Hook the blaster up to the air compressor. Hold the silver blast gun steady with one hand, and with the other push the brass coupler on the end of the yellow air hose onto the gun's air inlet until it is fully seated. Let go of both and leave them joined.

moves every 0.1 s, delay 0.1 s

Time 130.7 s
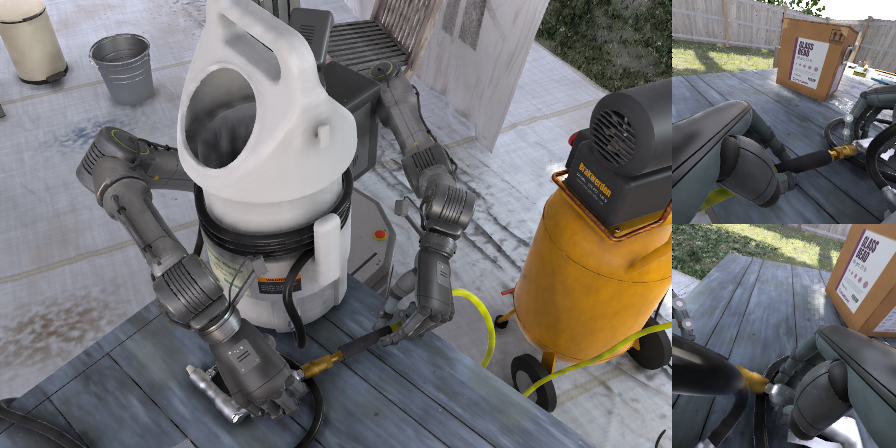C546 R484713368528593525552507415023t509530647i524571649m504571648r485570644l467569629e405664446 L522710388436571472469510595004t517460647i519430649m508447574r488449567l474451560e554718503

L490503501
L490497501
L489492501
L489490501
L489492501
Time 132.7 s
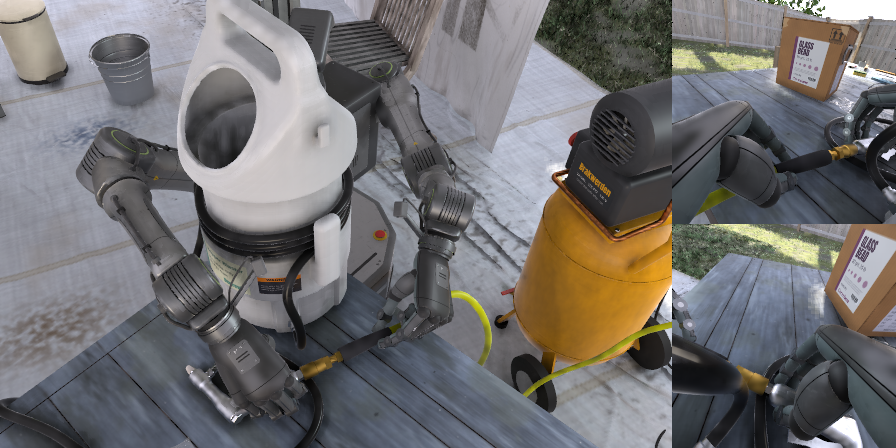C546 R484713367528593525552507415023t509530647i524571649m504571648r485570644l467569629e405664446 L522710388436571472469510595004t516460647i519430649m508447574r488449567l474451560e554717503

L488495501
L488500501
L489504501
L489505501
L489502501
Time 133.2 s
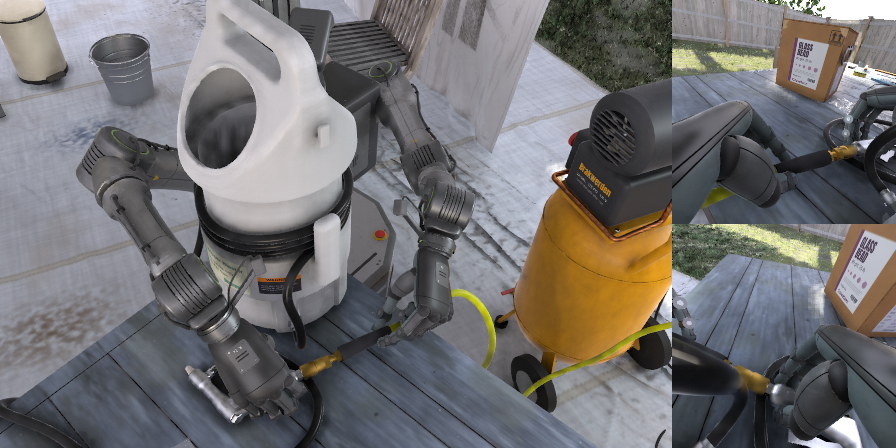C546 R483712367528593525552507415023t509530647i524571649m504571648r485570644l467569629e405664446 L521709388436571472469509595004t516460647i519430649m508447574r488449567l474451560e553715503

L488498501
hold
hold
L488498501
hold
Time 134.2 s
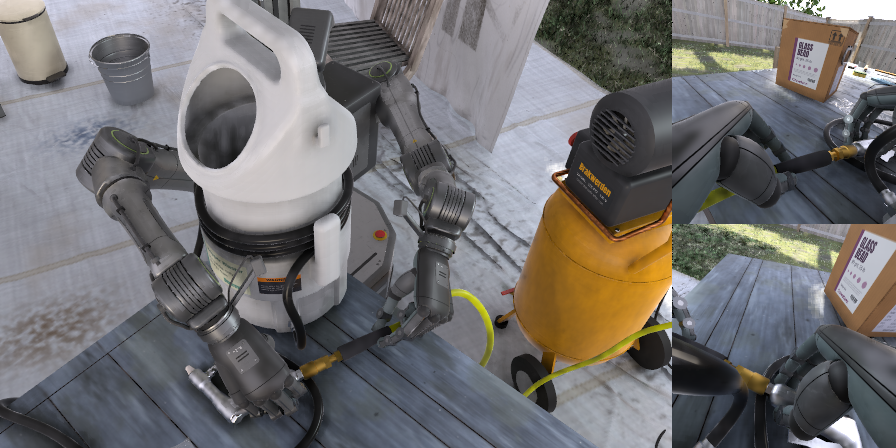C546 R483712367528593525552507415023t509530647i524571649m504571648r485570644l467569629e405664446 L521709388436571472469509595004t516460647i519430649m508447574r488449567l474451560e553715503

R503500505500500500500 L489500502499502501500
R502500505 L489501502
R499499504499501502500 L489503501
R496499503499501503500 L488504500499502502500
R493498502498501504500 L487505499498502502500
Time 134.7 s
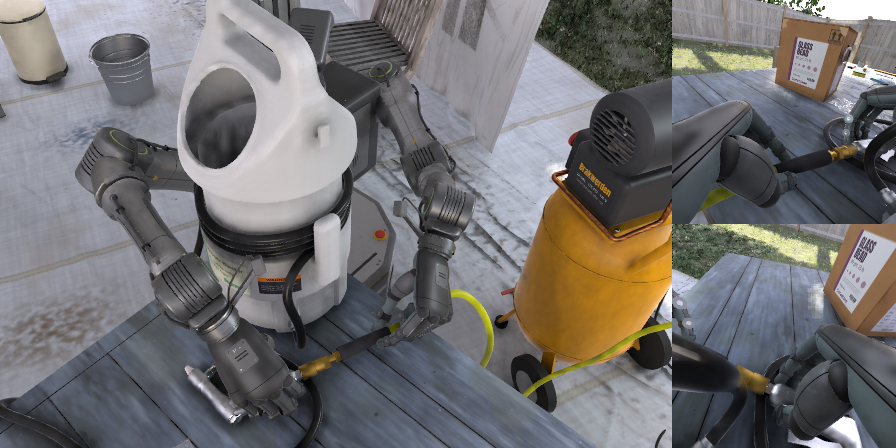C546 R483713367528593524552507415023t509530647i524571649m504571648r485570644l467569629e405664446 L521710388435571472469509595004t517460647i519430649m508447574r488449567l474451560e553716503

R491497501498502504500 L486506498498502503500
R490496501497502505500 L485507496
R489496500497502505500 L485507496498502503500
R491496501497502505500 L487508496
R493496501497502505500 L490507498498502502500
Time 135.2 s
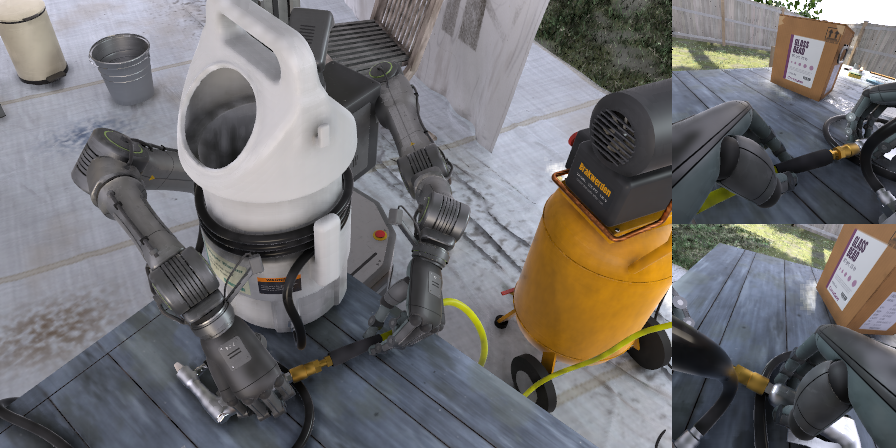C546 R478712366523595520549507413023t510530647i524571649m504571648r486570644l467569629e403665447 L517712386433569472470510595004t517460647i519430649m508447574r488449567l474451560e552717503

R496496502498502505500 L495506499
L499505501499501502500
R500497503 L503503503
L506502505
R500498502499500501500 L506500506
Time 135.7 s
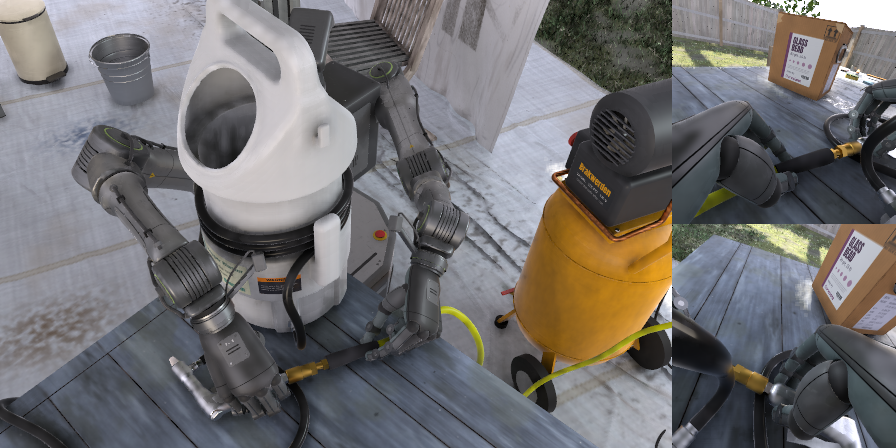C546 R477712366518597518547507412023t510530647i524571649m504571648r486570644l467569629e403664448 L517715385431567472471510595004t517460647i519430649m508447574r488449567l474451560e551719503

hold
L502498503
R498497501t509543483 L500498502
hold
hold
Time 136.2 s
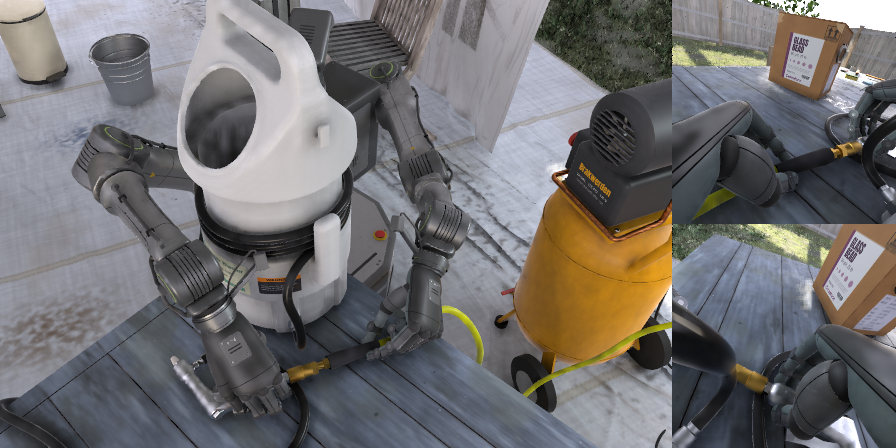C546 R477712366518597517548507412023t511530647i524572649m504571648r486570644l467568629e403663448 L517715385431566472471510595004t518460647i519430649m508447574r488449567l474451560e552721503

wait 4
Rt508543483l501499500 Lt503470488i506532485
Lt501489497i502511496
Lt500501500i500499500
hold
Lt500501500
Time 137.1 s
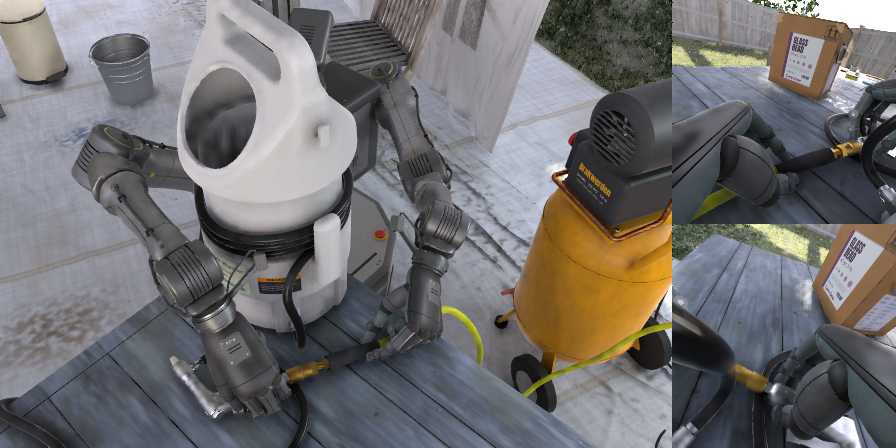C546 R477712366518597517548507412023t511530647i524572649m504571648r486570644l468568630e403663448 L517715385431567472471510595007t518462647i519428650m508447574r488449567l474451560e552721503

Li500500499
Lt500502499i499498499
Rt507543483i500477490 Lt500506500i499493500m500501503r500502503l500502502
Lt500509500i499490500m500501505r500503504l500501504
Lt501510501i500489500m500503507r500502507l501502507
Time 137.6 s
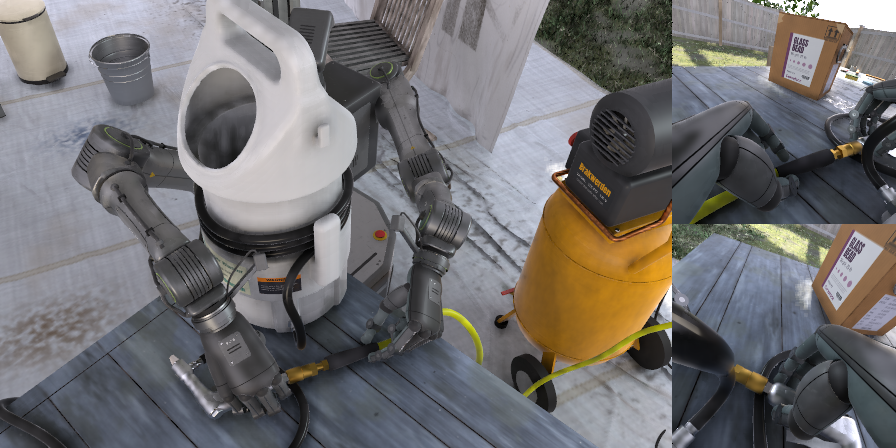C546 R477712366518597517547507412023t511530647i526571649m504571648r486570644l468568630e403663448 L517715385431567472471510595013t517466647i518423649m508447576r488450568l474452561e552721503

Lt500508501i500492500m499501508r500501505l501501506
Lm499500508l500501503
Lr500500502l500500502
Lt500501500r500500502l500500502
Lm500499502r500500502
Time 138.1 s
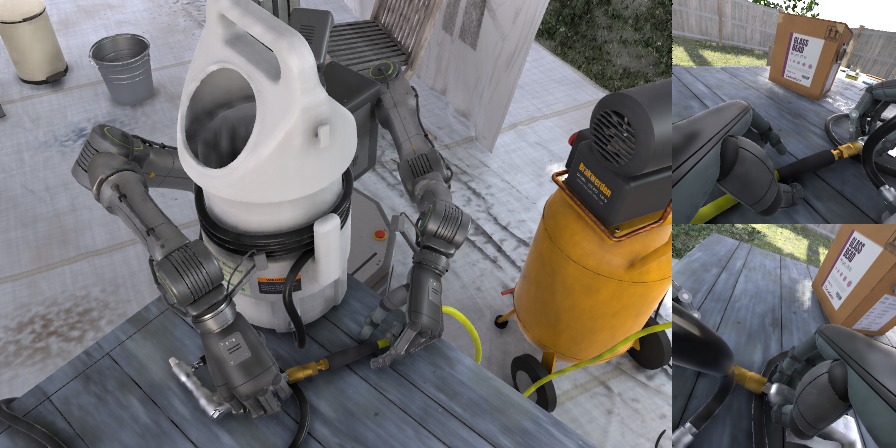C546 R477712366517597517547507412023t511530647i527571649m504571648r486570644l469569630e403663448 L517715385431567472471510595027t518476648i518413649m507449587r489452575l474453568e552721503

Lr500500502l501500502
L500498502r500500502
L503494504r500500502
L506489507l500500501
L512482512
L517476517
R497497501 L523472525
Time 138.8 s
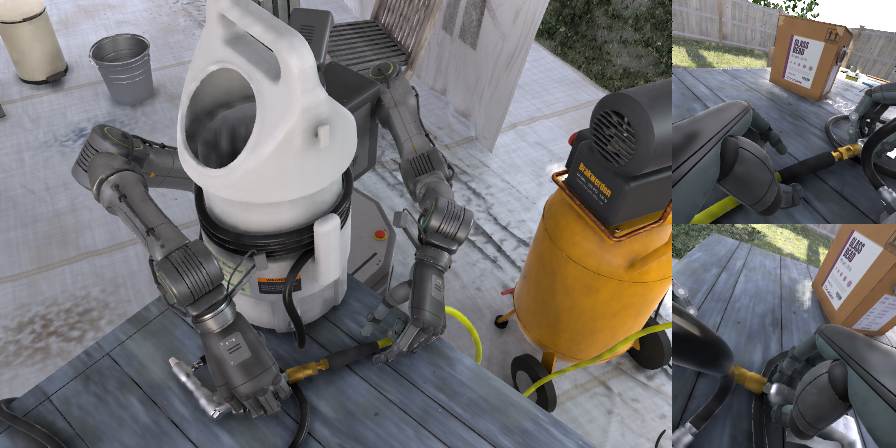C546 R477712366518597517547507412023t511530647i527571649m504571648r486570644l469569630e403663448 L519713386431567472471510595028t518476648i518413649m507448588r489452578l475453571e553720503

R494497499t505543483i496477490m501489495l499499500 L527471534
R490497497500501500500 L531472541
R488497495499501500500 L532473546
R486497494 L530476550500500500500
R485497493499501499500 L527479554500499500500
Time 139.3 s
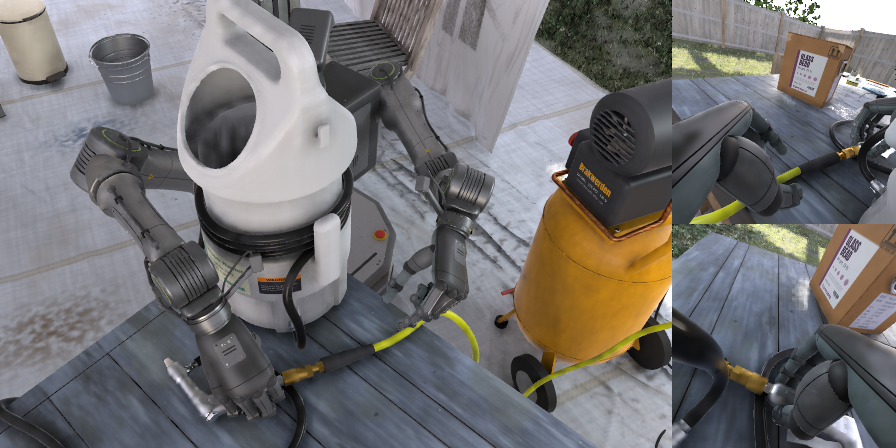C546 R475712365518597517547507412023t510530647i522571649m504571648r485570644l468569630e402665447 L529702398431566471470511595028t518476648i518413649m507448588r489452578l475453571e564725505

R485497493 L523482557501497500500
R485497494499501499500 L520485557501496500500
R486497495 L517488551
R489497496 L514491543501497500500
R493498498 L508494528
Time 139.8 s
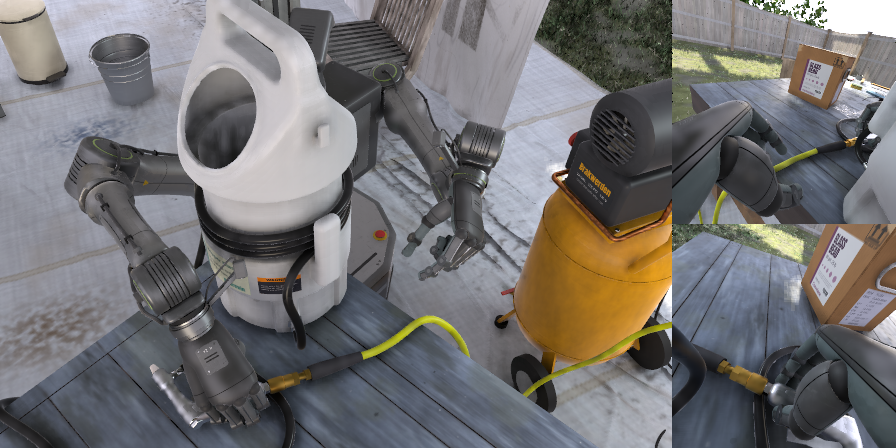C546 R469712362519597515546505411023t510530647i522571649m504571648r485570644l468569630e398669446 L539695419433566467466511593028t518476648i518413649m507448588r489452578l475453571e574734508

L504496516
R498497501
hold
R499497502 L500499502
hold
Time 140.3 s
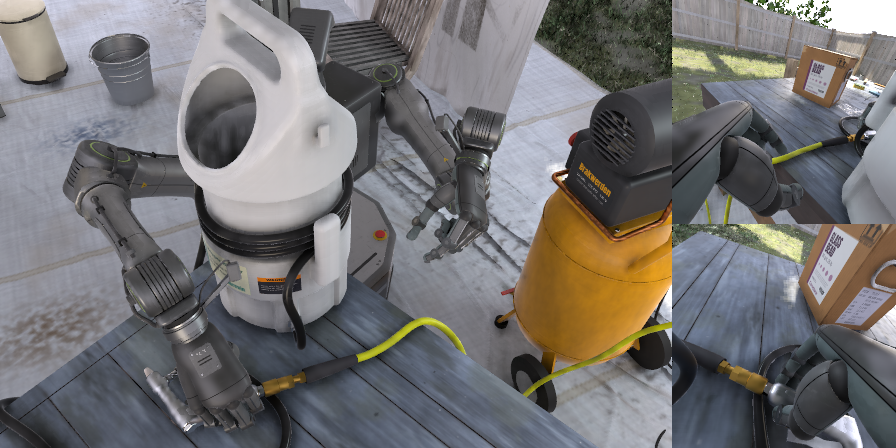C546 R468712360519597515546505411023t510530647i522571649m504571648r485570644l468569630e397670445 L541694425433567467464510593028t518476648i518413649m507448588r489452578l475453571e577736509

hold
R499497502t505542484i502478491l499498499 L500500501
L500503501
Re506500501 L500507501e498508500
Re508502503 L499510502e499512500
Re511504504 L500514502e499516500
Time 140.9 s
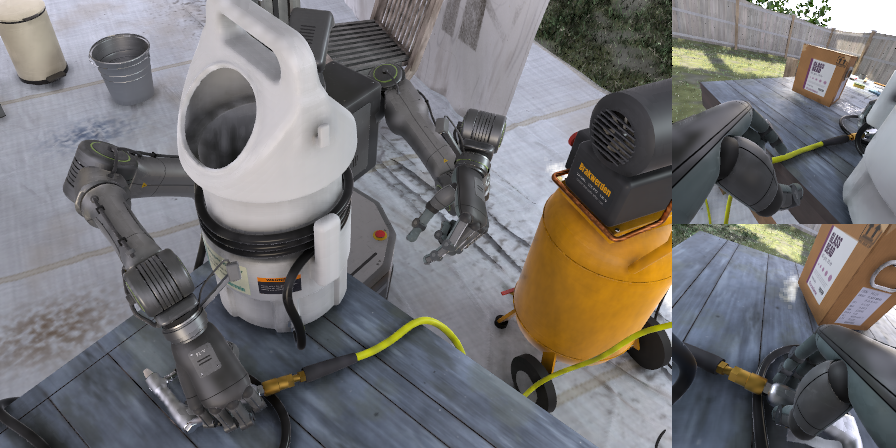C546 R468712360519597515546505411023t510530647i526571649m504571648r486570644l467569629e397670445 L541696425433567467465510593028t518476648i518413649m507448588r489452578l475453571e577737509

R500496502e513506505 L500517502e499518500
Re515507505 L500520502e499521500
Re517509505 L500523501e499524500
Rt504543483l501498500e518510506 L500525501e499526500
R499497502e518512505 L500526501e499528500
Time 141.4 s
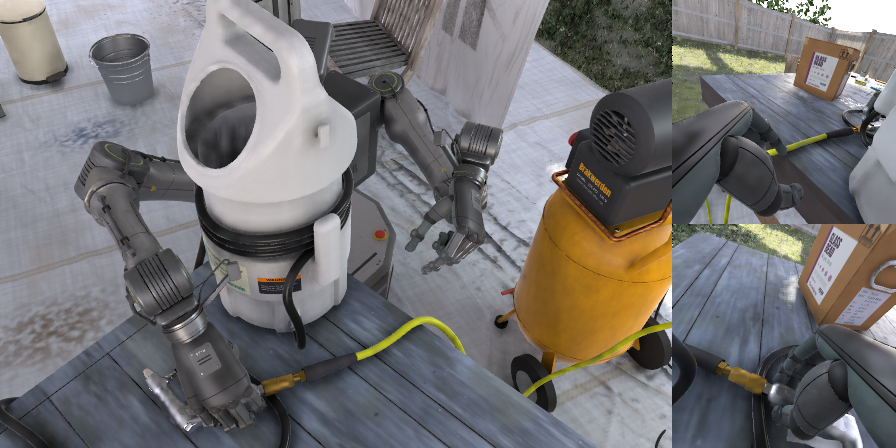C546 R468712360519597515546505411023t510530647i526571649m504571648r486570644l467569629e401672447 L541704425433567467465510593028t518476648i518413649m507448588r489452578l475453571e577744509

Re519513504 L500527502e499529500
Re520514504 L500528502e499530500
Re521515503 L500528502e499530500
Re521516503 L500528501e499530500
Re521517502 L500527501e498528499
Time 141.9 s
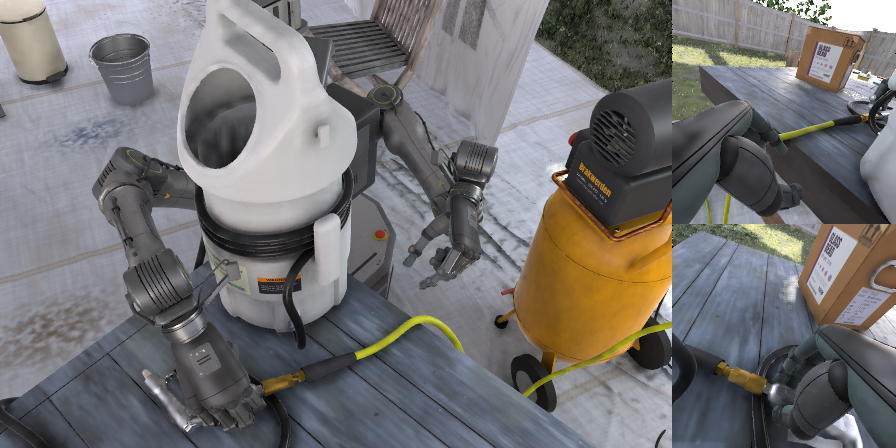C546 R467712360519597515546505411023t510530647i527571649m504571648r486571644l468570630e407677449 L541715425433567467465510593028t518476648i518413649m507448588r489452578l475453571e577756509

Re521517501 L499525501e499527500
Re522518500 L500523502e500525500
R500498502e522519499 L500520502e501522500
Re521519498 L500517502e501519500
Re518516498 L500513501e500515500
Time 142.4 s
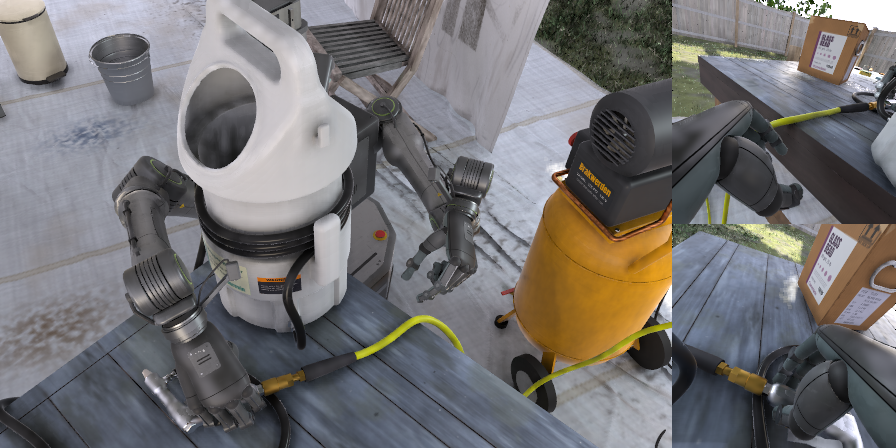C546 R467712360519597515546505411023t510530647i527571649m504571648r486571644l468570630e415684450 L541725426433567467465510593028t518476648i518413649m507448588r489452578l475453571e577766509

L500510501
Re510508498 L500506501e499508500
hold
Ri497477490m501489495l501497499
hold
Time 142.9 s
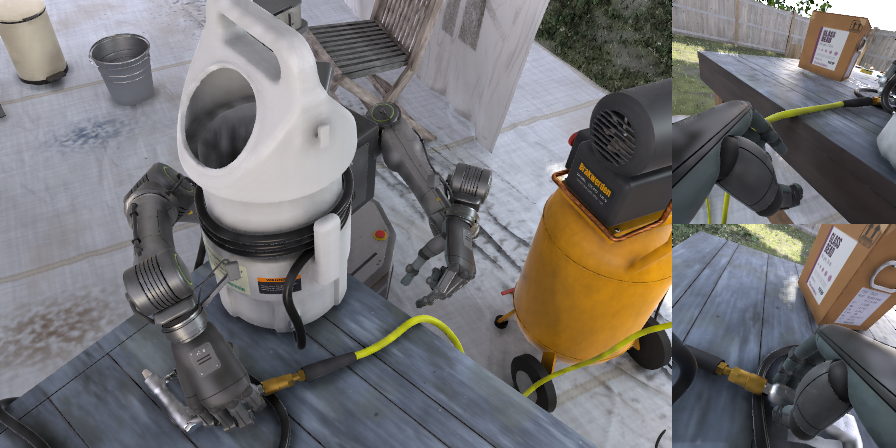C546 R467712361519597515546505411023t510530647i527571649m504571648r486571644l468570630e419688450 L541728425433567467465510593028t518476648i518413649m507448588r489452578l475453571e577770509

hold
R496498502500501500500
R492499502500503500500
R486499503500505500500i499478491
R481499504500507500500
R478498505501508500500
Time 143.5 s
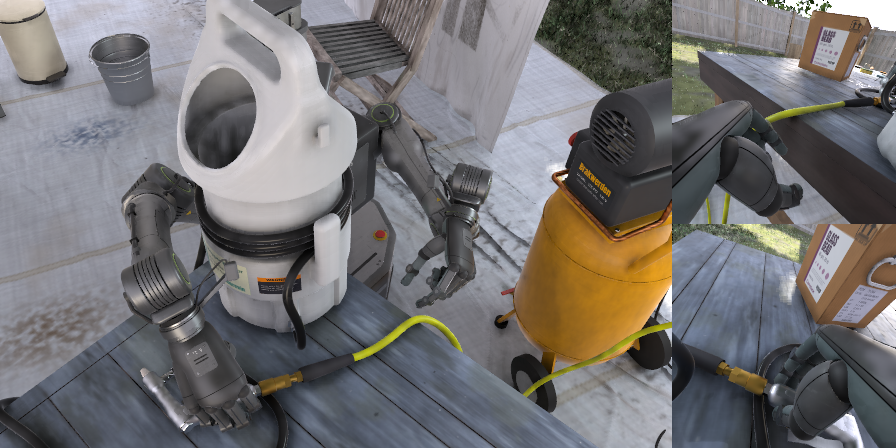C546 R466712361519597514544505410023t509530647i524571649m504571648r485571644l468569630e417688451 L541728425433567467465510593028t518476648i518413649m507448588r489452578l475453571e577770509

R478498506501508500500
R478498507502509500500
R478498509502509500500
R478498510502509500500
R479498511501509500500
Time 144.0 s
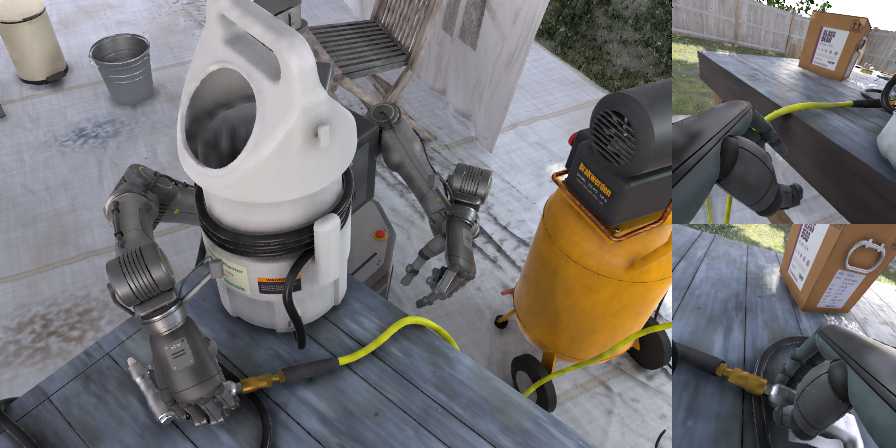C546 R458712362521597514533506406023t509530647i523570649m504571648r485571644l468570630e408690453 L541728425433567467465510593028t518476648i518413649m507448588r489452578l475453571e577770509

R482498510501508500500
R486498508501507500500
R491498506
Ri501480492r501494498
hold
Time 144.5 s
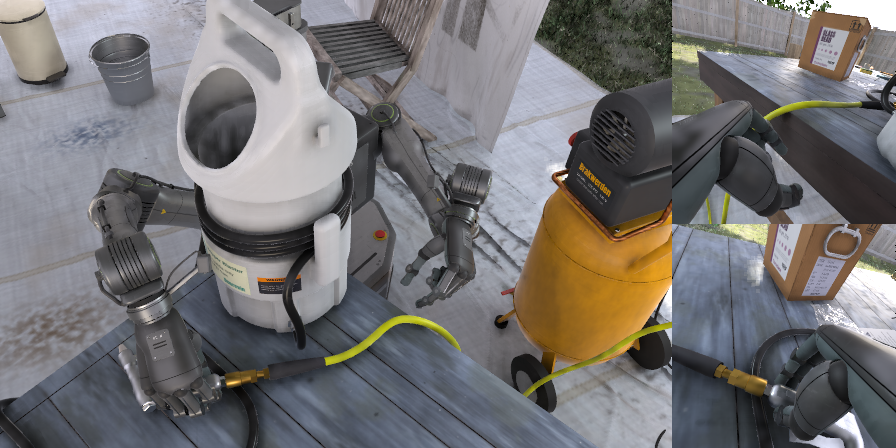C546 R451712365523596513524507403023t508530647i523570649m505571648r485571645l468571630e399694454 L541728425433567467465510593028t518476648i518413649m507448588r489452578l475453571e577770509

R498497502
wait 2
Rt507543484l500496499
hold
R498498502500502501500
R496498503501503501500
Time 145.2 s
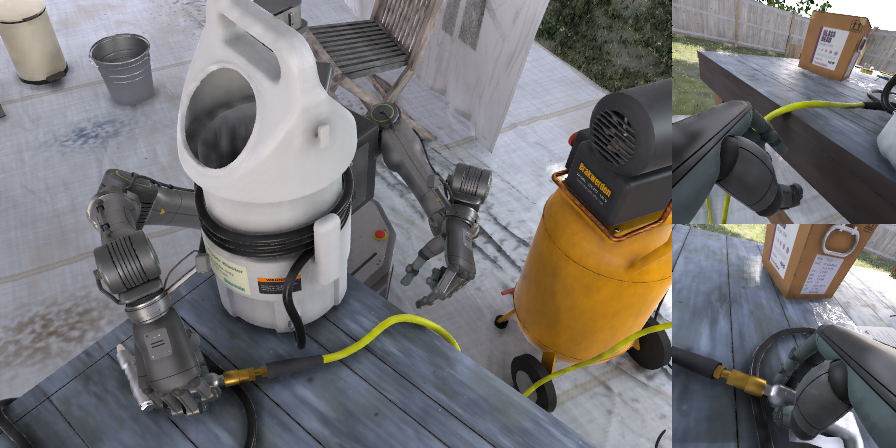C546 R451712366523596513524507403023t508530647i526569649m505571648r486571645l468571630e399694454 L541728425433567467465510593028t518476648i518413649m507448588r489452578l475453571e577770509

R493498505501505501500
R491497506501506500500
R490497507501507500500
R489497508502507500500t508543484m501490496l500495499
R490498509502508501500
